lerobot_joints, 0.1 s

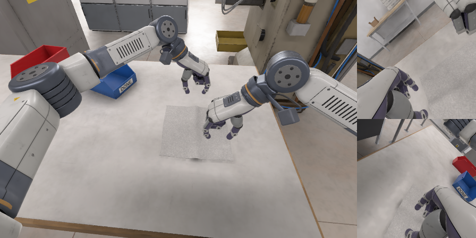R joints 69 45 -61 116 97 -76 -24, 433 -81 100, 0 -2 -100, -2 100 -2, 27, tips 15 18 124, 15 75 125, 7 44 74, -10 41 66, -22 39 60. L joints 85 17 -78 62 108 -70 -47, 629 -15 99, 0 -2 -100, -3 100 -2, 26, tips 15 -18 125, 15 -76 125, 6 -44 74, -10 -40 66, -21 -39 60. Torso joints 640. Base. Camera 129 7 488, 68 5 -73, 8 -100 0
{"right_j1.pos": 69.0, "right_j2.pos": 44.7, "right_j3.pos": -60.7, "right_j4.pos": 116.1, "right_j5.pos": 97.1, "right_j6.pos": -76.2, "right_j7.pos": -24.3, "right_grip.pos": 28, "right_thumb_x.pos": 15.1, "right_thumb_y.pos": 17.7, "right_thumb_z.pos": 123.9, "right_index_x.pos": 14.9, "right_index_y.pos": 75.3, "right_index_z.pos": 125.2, "right_middle_x.pos": 6.6, "right_middle_y.pos": 43.6, "right_middle_z.pos": 74.4, "right_ring_x.pos": -9.7, "right_ring_y.pos": 40.7, "right_ring_z.pos": 65.7, "right_little_x.pos": -21.6, "right_little_y.pos": 39.3, "right_little_z.pos": 59.5, "left_j1.pos": 85.4, "left_j2.pos": 16.5, "left_j3.pos": -78.3, "left_j4.pos": 62.2, "left_j5.pos": 108.2, "left_j6.pos": -69.6, "left_j7.pos": -47.2, "left_grip.pos": 28, "left_thumb_x.pos": 14.8, "left_thumb_y.pos": -18.2, "left_thumb_z.pos": 124.7, "left_index_x.pos": 15.3, "left_index_y.pos": -75.7, "left_index_z.pos": 125.2, "left_middle_x.pos": 6.1, "left_middle_y.pos": -43.7, "left_middle_z.pos": 74.2, "left_ring_x.pos": -9.6, "left_ring_y.pos": -40.2, "left_ring_z.pos": 65.8, "left_little_x.pos": -21.3, "left_little_y.pos": -39.1, "left_little_z.pos": 59.6, "t1.pos": 640.2, "forward.pos": 0.0, "left.pos": 0.0, "turn_left.pos": 0.0}

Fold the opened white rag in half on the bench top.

{"right_j1.pos": 69.6, "right_j2.pos": 42.7, "right_j3.pos": -60.3, "right_j4.pos": 115.2, "right_j5.pos": 97.3, "right_j6.pos": -75.9, "right_j7.pos": -23.4, "right_grip.pos": 28, "right_thumb_x.pos": 15.1, "right_thumb_y.pos": 17.8, "right_thumb_z.pos": 123.9, "right_index_x.pos": 15.0, "right_index_y.pos": 75.7, "right_index_z.pos": 125.3, "right_middle_x.pos": 6.6, "right_middle_y.pos": 43.7, "right_middle_z.pos": 74.6, "right_ring_x.pos": -9.8, "right_ring_y.pos": 40.8, "right_ring_z.pos": 65.5, "right_little_x.pos": -21.3, "right_little_y.pos": 39.3, "right_little_z.pos": 59.3, "left_j1.pos": 86.0, "left_j2.pos": 19.1, "left_j3.pos": -77.6, "left_j4.pos": 63.7, "left_j5.pos": 108.5, "left_j6.pos": -72.1, "left_j7.pos": -47.2, "left_grip.pos": 28, "left_thumb_x.pos": 15.0, "left_thumb_y.pos": -17.8, "left_thumb_z.pos": 124.8, "left_index_x.pos": 15.1, "left_index_y.pos": -75.4, "left_index_z.pos": 125.1, "left_middle_x.pos": 5.8, "left_middle_y.pos": -43.8, "left_middle_z.pos": 73.9, "left_ring_x.pos": -9.6, "left_ring_y.pos": -40.3, "left_ring_z.pos": 65.1, "left_little_x.pos": -21.1, "left_little_y.pos": -39.3, "left_little_z.pos": 59.4, "t1.pos": 640.1, "forward.pos": 0.0, "left.pos": 0.1, "turn_left.pos": 0.0}
